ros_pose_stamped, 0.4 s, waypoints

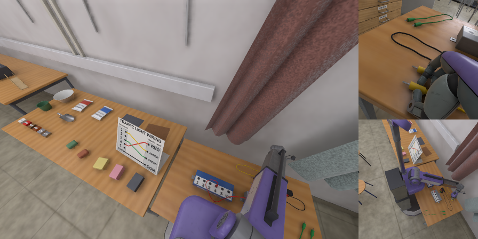R 535 -367 -4, 2 -40 -92, -100 -6 0, 0, tips 18 36 104, 19 58 104, 7 33 76, -8 29 69, -17 31 61. Base. Head 23 49. Camera 28 201 927, 61 26 -75, 39 -92 0
pose: {position: {x: 0.5351, y: -0.3671, z: -0.0036}, orientation: {x: 0.712, y: -0.673, z: 0.147, w: 0.138}}
gripper: {position: 0.0000}
thumb: {thumb_x: 0.0181, thumb_y: 0.0355, thumb_z: 0.1038}
index: {index_x: 0.0190, index_y: 0.0580, index_z: 0.1038}
middle: {middle_x: 0.0067, middle_y: 0.0329, middle_z: 0.0758}
ring: {ring_x: -0.0079, ring_y: 0.0293, ring_z: 0.0690}
little: {little_x: -0.0170, little_y: 0.0311, little_z: 0.0612}
base: {forward: 0.0000, left: 0.0000, turn_left: 0.000}
head: {pan: 0.401, tilt: 0.849}

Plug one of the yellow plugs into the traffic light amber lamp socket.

pose: {position: {x: 0.5377, y: -0.3606, z: 0.0164}, orientation: {x: 0.711, y: -0.672, z: 0.149, w: 0.144}}
thumb: {thumb_x: 0.0183, thumb_y: 0.0372, thumb_z: 0.1029}
index: {index_x: 0.0200, index_y: 0.0551, index_z: 0.1027}
middle: {middle_x: 0.0066, middle_y: 0.0326, middle_z: 0.0762}
ring: {ring_x: -0.0081, ring_y: 0.0292, ring_z: 0.0683}
little: {little_x: -0.0166, little_y: 0.0314, little_z: 0.0623}
base: {forward: 0.0003, left: 0.0001, turn_left: 0.000}
head: {pan: 0.399, tilt: 0.849}
